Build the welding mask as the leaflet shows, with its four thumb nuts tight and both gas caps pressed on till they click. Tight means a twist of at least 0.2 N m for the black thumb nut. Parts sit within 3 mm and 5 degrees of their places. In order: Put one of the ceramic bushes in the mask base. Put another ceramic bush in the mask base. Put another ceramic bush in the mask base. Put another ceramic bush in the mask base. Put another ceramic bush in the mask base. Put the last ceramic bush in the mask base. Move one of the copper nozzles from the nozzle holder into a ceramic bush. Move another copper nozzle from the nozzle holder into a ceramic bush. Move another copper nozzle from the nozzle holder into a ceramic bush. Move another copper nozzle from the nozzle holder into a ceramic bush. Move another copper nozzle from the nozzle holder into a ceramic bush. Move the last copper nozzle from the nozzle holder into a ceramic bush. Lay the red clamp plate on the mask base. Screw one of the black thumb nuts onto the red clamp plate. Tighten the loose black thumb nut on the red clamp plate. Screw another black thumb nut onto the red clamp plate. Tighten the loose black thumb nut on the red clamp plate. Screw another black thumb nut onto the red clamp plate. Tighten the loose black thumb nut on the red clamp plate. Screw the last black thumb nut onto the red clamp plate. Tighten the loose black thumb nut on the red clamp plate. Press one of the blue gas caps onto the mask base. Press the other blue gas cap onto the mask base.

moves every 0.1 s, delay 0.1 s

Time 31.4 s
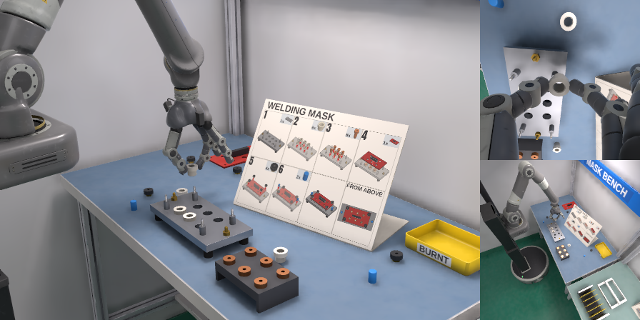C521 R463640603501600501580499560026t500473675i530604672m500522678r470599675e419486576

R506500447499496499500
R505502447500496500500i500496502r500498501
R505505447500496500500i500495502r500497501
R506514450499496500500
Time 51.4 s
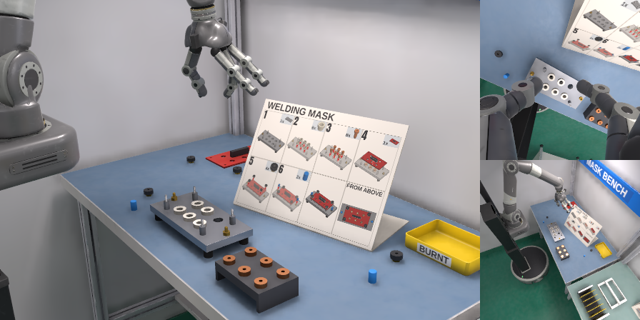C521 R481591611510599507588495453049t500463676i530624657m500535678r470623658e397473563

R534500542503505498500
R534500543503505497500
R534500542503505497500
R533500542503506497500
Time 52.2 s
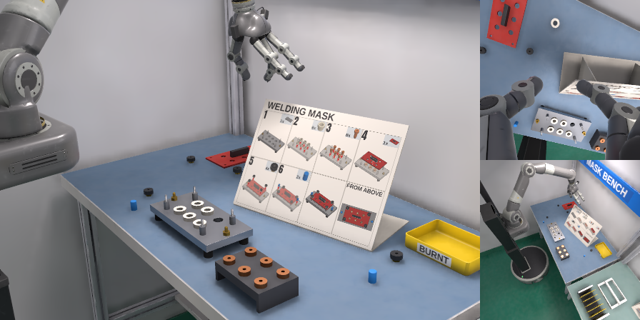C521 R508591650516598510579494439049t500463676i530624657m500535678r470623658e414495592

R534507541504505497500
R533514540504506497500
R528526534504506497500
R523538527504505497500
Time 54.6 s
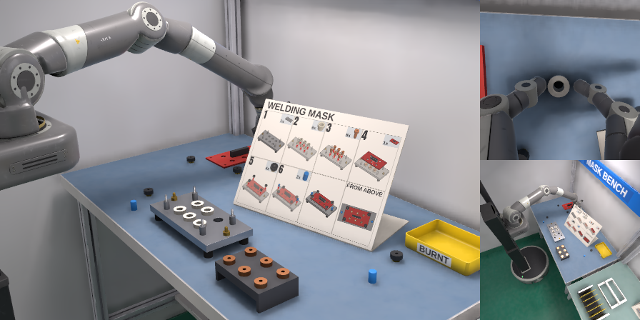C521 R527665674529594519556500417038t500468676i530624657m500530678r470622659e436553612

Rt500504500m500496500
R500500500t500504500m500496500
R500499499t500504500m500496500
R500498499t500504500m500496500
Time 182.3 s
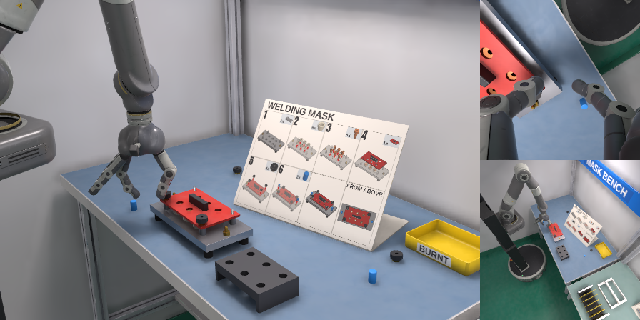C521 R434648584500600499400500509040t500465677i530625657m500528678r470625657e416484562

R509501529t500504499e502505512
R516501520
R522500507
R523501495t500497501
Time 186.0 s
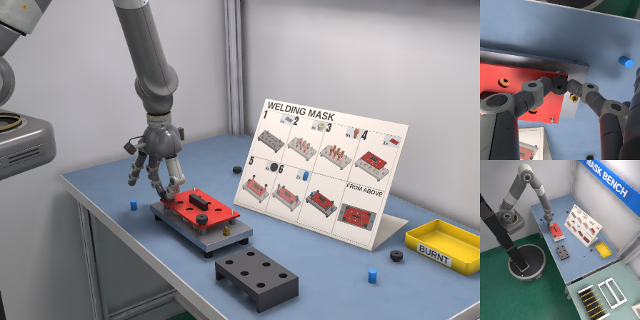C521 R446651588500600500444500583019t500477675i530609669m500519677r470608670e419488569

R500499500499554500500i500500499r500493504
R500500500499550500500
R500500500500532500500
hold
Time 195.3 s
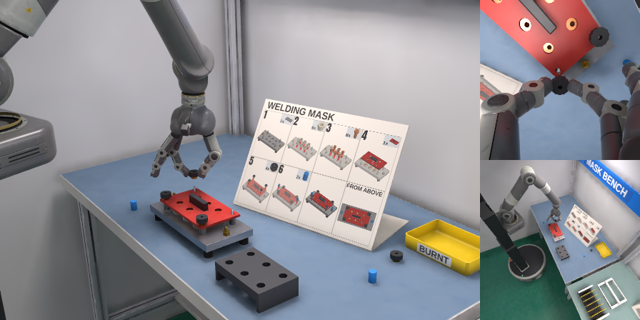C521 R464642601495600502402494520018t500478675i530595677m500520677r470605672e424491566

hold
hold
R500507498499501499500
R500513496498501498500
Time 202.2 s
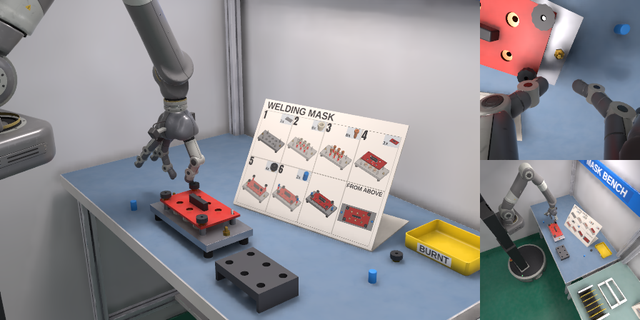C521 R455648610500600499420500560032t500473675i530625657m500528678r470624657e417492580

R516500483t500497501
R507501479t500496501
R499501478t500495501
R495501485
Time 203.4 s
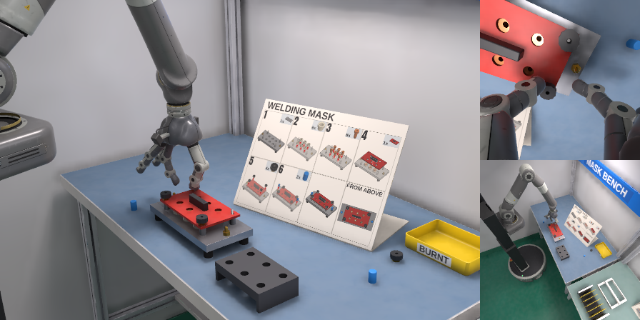C521 R456648600500600500419500559039t500466677i530625657m500528678r470624657e419491575

R497501523t500505499
R510501524t500505499
R522500522
R524501507
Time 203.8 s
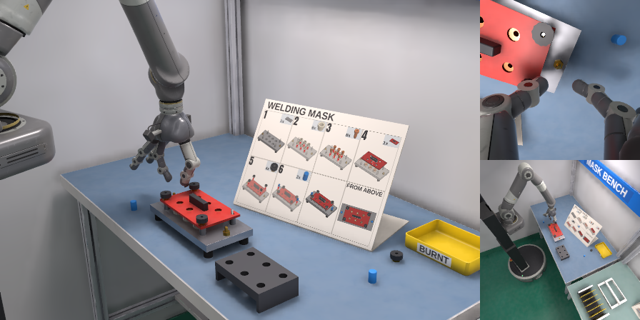C521 R453648607500600500420500560033t500472676i530625657m500528678r470624657e416491579

R522500494
R516500485t500495501
R508501479t500494501
R497502477t500493501
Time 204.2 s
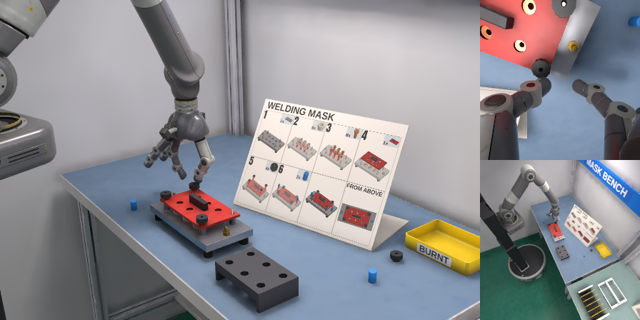C521 R462648608500600500419500559030t500475675i530625657m500528678r470624657e421494578

R488501479t500493501
R481502488t500495501
R478502498t500497501
R481500509
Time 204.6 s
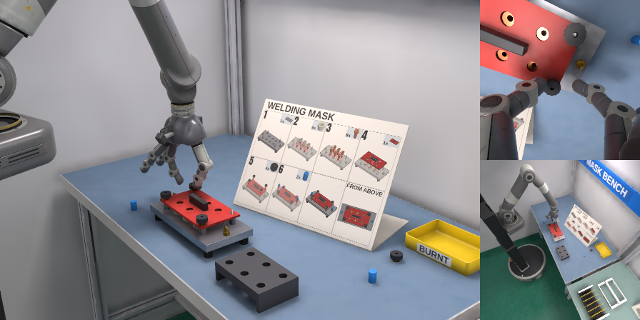C521 R458648600500600500419500559037t500467676i530625657m500528678r470624657e420491574

R486500518t500502500
R497500523t500503500
R509501525t500505499e500507514
R522501522t500505499
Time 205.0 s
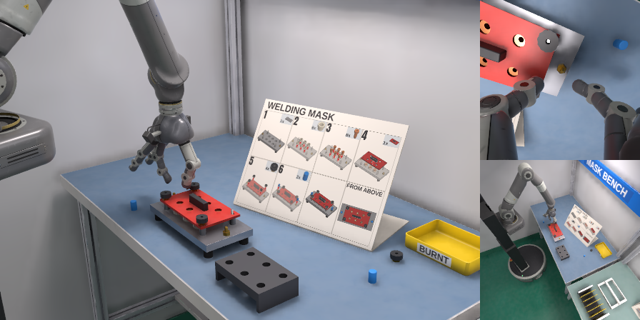C521 R451648604499600499421500561040t500465677i530625657m500528678r470624657e417491578

R527502510
R523501494
R517500484
R507501479t500496502
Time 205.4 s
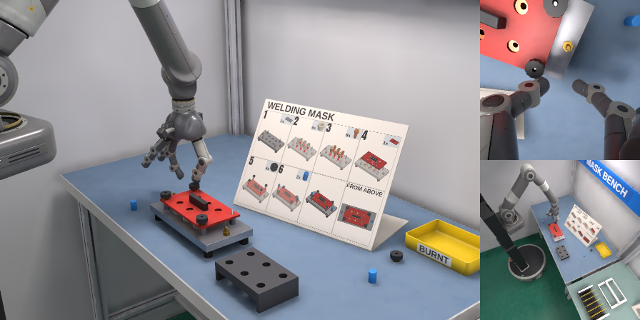C521 R460648609500600500419500559032t500473675i530625657m500528678r470624657e419494580

R500502478t500495502
R499504482t500494502
R503507489
R504505496t500497501
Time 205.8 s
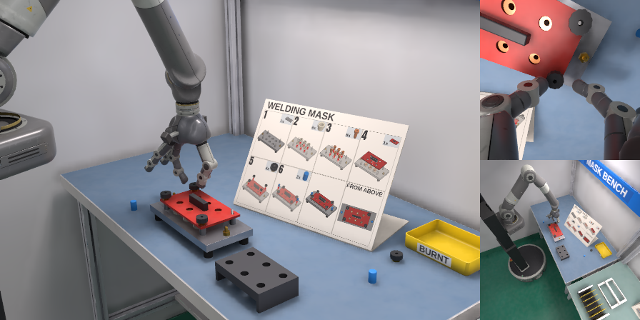C521 R462648601500600500419500559035t500470676i530625657m500528678r470624657e422493575

R502501499t500501500
hold
Rt500502499
R500500500500497500500
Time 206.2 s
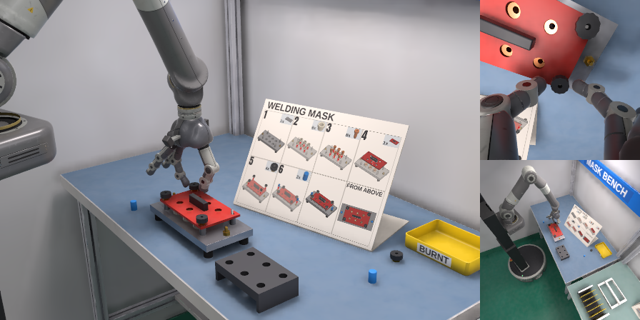C521 R463650600500600500419500559037t500468677i530625657m500528678r470624657e423494575

R500500500500481500500
R500499500500463500500
R500499499500456500500
R501500500500458500500
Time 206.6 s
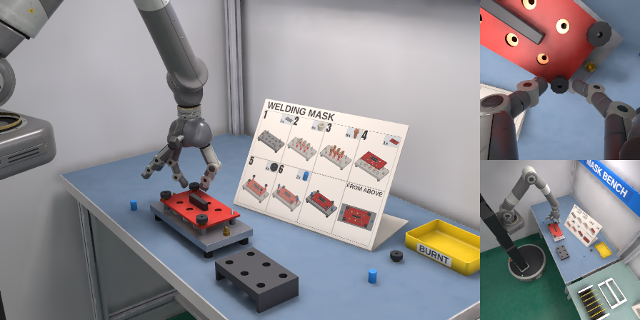C521 R463650600500600500406500533035t500470676i530625657m500528678r470624657e425494572

R500500500500474500500
R500500500
hold
hold
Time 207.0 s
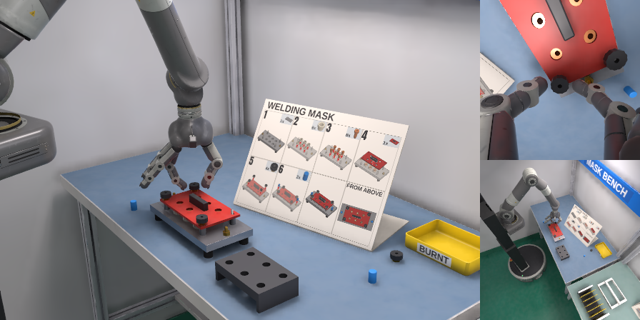C521 R463649600500600500400500493035t500470676i530625657m500528678r470624657e427494568

R500501501t500505500m500496500
hold
R500501500t500505500m500496500
R500501500t500505500m500496500
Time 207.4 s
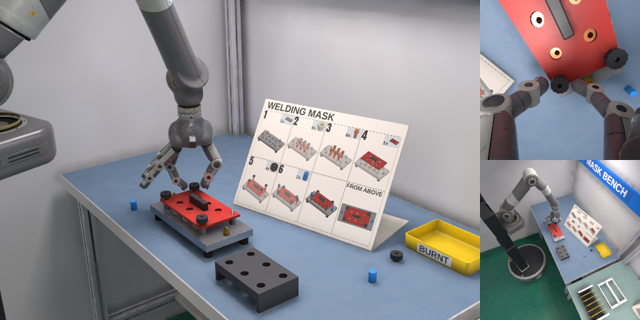C521 R463650600500600500400500493030t500472676i530625657m500526678r470624657e427495568

R500501500t500505500m500496500
R500501500500504500500t500499500m500496500
R500501500500524500500t500504498i500499501m500494498e495500511
R500501500500545500500t500515494i500494505m500477491r500494505
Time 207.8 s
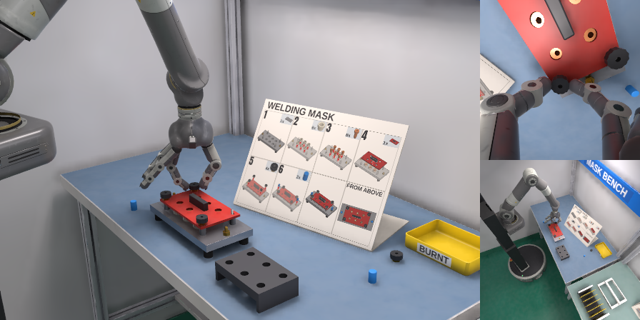C521 R464650600500600500400500496024t500476676i530625657m500523678r470624657e427495569

R500500501500554500500t500526489i500493506m500464482r500493506
R500500500500555500500t500528487i500492506m500460478r500493506
R500500500500555500500t500528487i500492506r500492506
R500499500500555500500i500492506r500492506e487501522
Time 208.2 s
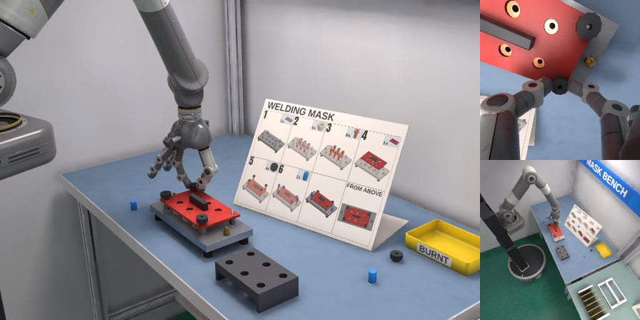C521 R463651600500600500425500567019t500478675i530618662m500520677r470619662e423495576

R500499501499556500500i500492505r500492506
R500499501499556500500i500492505r500492505
R501499500500555499500i500492505r500492505
R501499500500555499500i500492505r500492505
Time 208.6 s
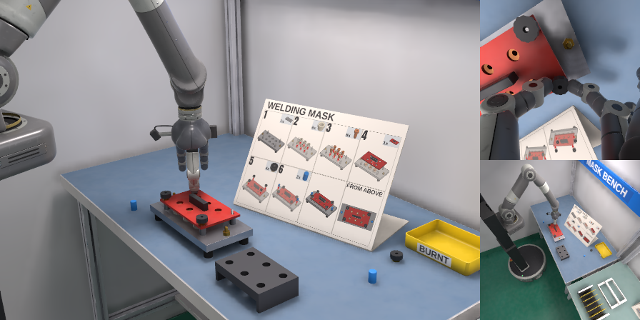C521 R463651600499600500503500600019t500478675i530609669m500520677r470609669e417496585

R501499500500555500500i500492505r500492504
R501499500500555500500i500492504r500494503
R501499500500555500500
R501499500499551500500i500496502r500496502
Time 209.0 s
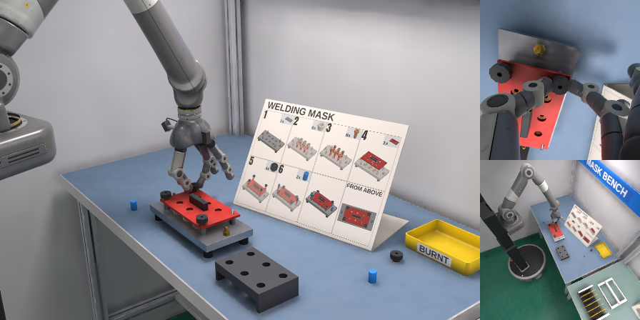C521 R463651600500600500577500563019t500478675i530599674m500520677r470600674e412497593

R501499500499531500500
R501499500500511500500
hold
hold
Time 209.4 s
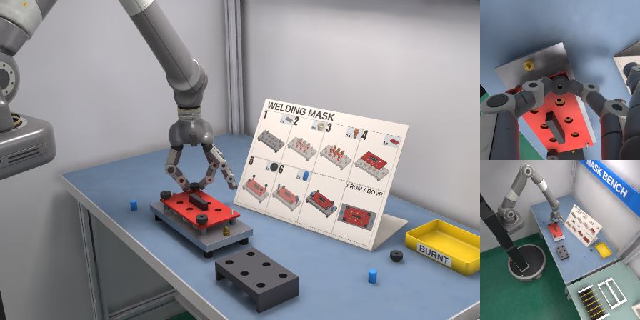C521 R463651600500600500598500519019t500478675i530596676m500520677r470596676e408500599

R501499500500519500500e493505511
R501499500500535500500
R501499501500525500500
R501499500500509500500
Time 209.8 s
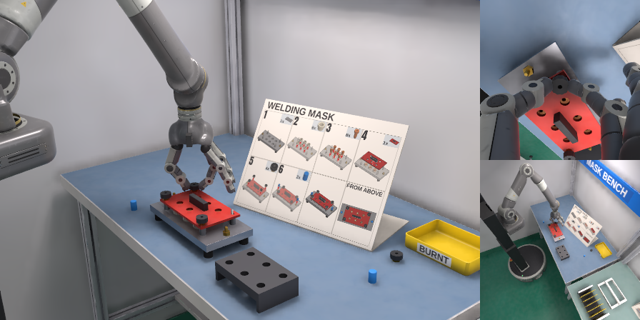C521 R463651600500600500600500492019t500478675i530596676m500520677r470596676e406502602

hold
hold
R501499500499520500500
R501499499500536500500
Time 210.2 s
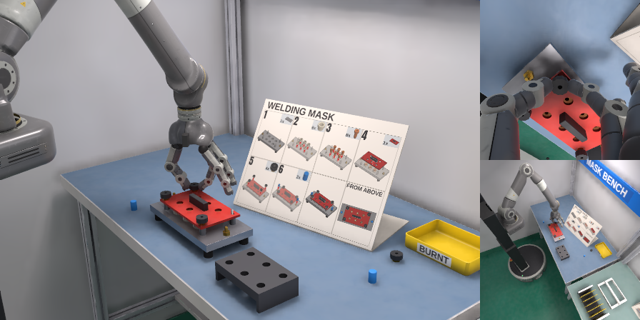C521 R463651600500600501599500485019t500478675i530596676m500520677r470596676e405502603

R501499500500526500500
R501499500500510500500
hold
hold
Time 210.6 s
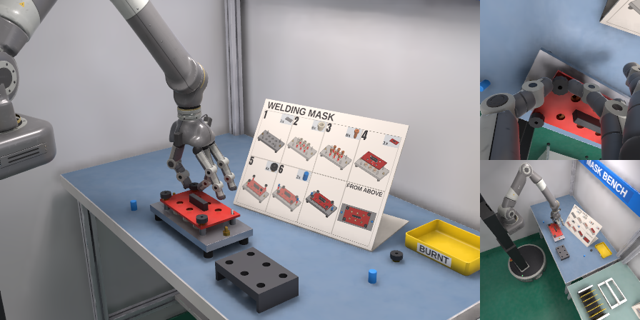C521 R464651601500600500588500452019t500478675i530596676m500520677r470596676e402504607

Rt500514495m500478492
Rt500499500m500499500
R500498498t500499500m500501500
R500498499t500498500m500503500
R500497499t500498499m500503499
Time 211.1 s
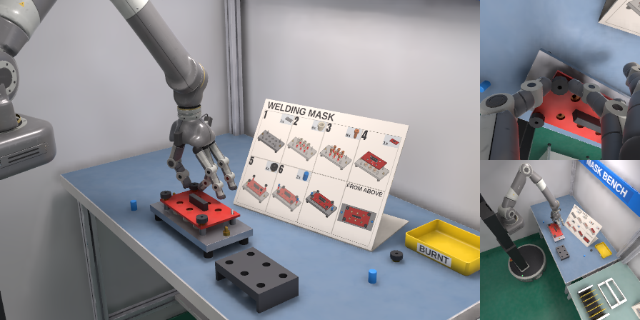C521 R464650601501600500588500452023t500475676i530596676m500522678r470596676e402504607

R500495499t500493500i500508496m500508500r500508496
R499493499t500490500i500517490m500509500r500517490
R499492500t500492501i500517490m500507501r500520487
R500494500t500496500i500516489r500516489
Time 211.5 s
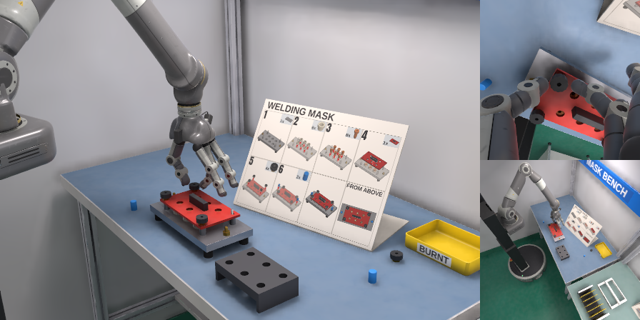C521 R464648600501600500587500452035t500470675i530602673m500528677r470603673e401503606

Ri500514489r500513490
Ri500511491m500501500
Rr500506495
R499499499t500502500i500504497m500498500r500504497
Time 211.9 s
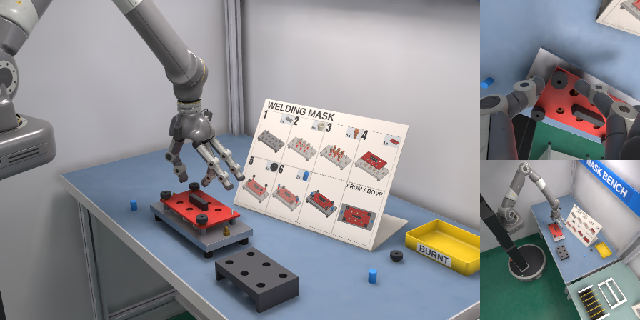C521 R464647600500600500587500451043t500466676i530621660m500532678r470621660e400502606

R499491494t500504499i500501500m500492498r500501500
R498484486t500502500i500501500m500498500r500501499
R495487472t500506499i500497502m500491498r500498502
R493494459t500500501i500500499m500502501r500501499
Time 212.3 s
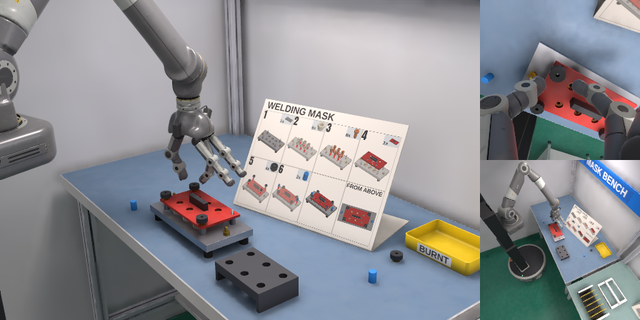C521 R463643597501600500588500452036t500468675i530625657m500527677r470624657e399499603

R492498453i500501499
R491500452r500503497
R491500452e513493480
R492500452e513494480
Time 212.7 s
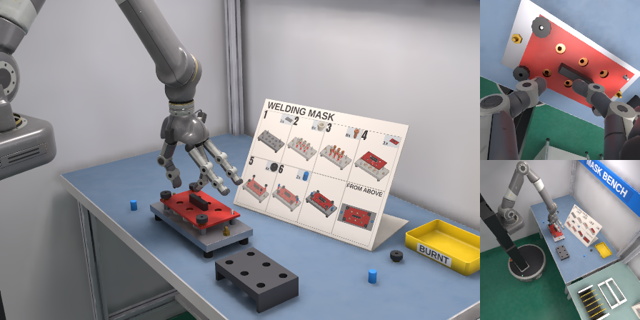C521 R461642578501600501588500452036t500468676i530625657m500528678r470623658e404493593

R492500452m500501500r500503497e515493476
R491500451
R491500452
R492501454r500504496
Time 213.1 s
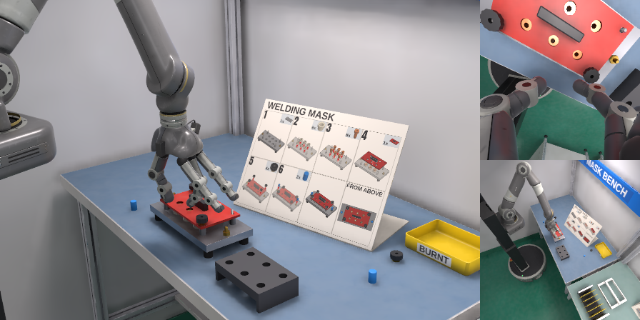C521 R458642556500600501588500452038t500468676i530625657m500529678r470622659e411489583

R493505460
R494510468
R497508482
hold
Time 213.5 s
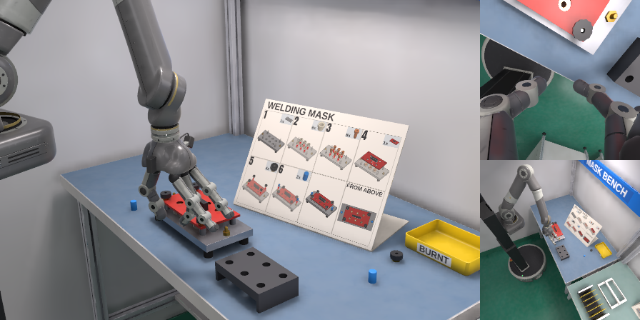C521 R456644538500600501588500452038t500468676i530625657m500530678r470622659e419489571

hold
hold
B500500499
B498500492
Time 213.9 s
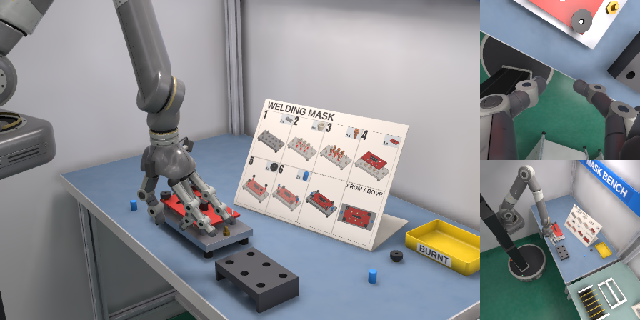C521 R456644537500600500588500452038t500468676i530625657m500530678r470622659e420490571

B494500479
B490500465
B487501452
R500500498 B484501441
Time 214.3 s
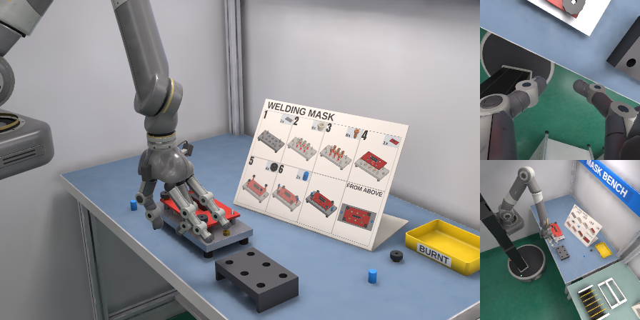C521 R454645529500600500585500447038t500468676i530625657m500530678r470622659e421490565

R500500499500501500500 B482501434
B481501429
R499499500 B481501428
B481501431
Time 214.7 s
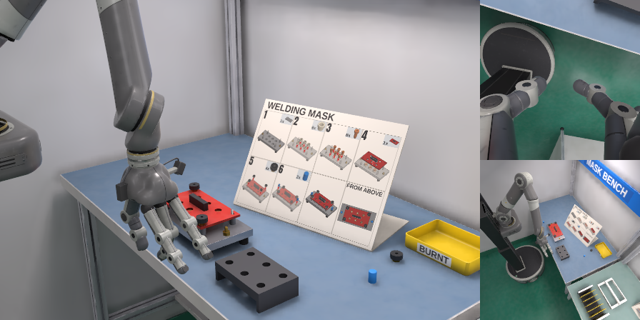C521 R448645504500600500572500430038t500468676i530625657m500530678r470622659e422490546

B482501436
B485501444
B488501456
B492501469
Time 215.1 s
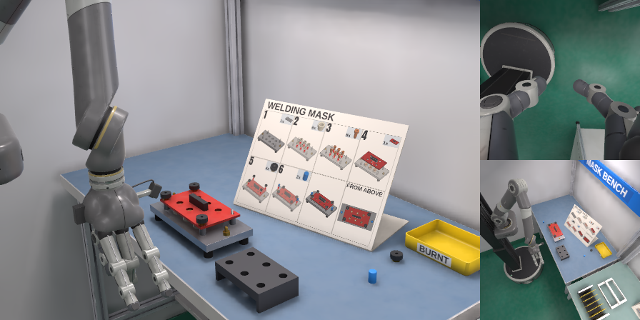C521 R436644481500600500557500418038t500468676i530625657m500530678r470622659e419490527

R501500501 B496500484
B502500492
R501500502 B514500485
B529500469
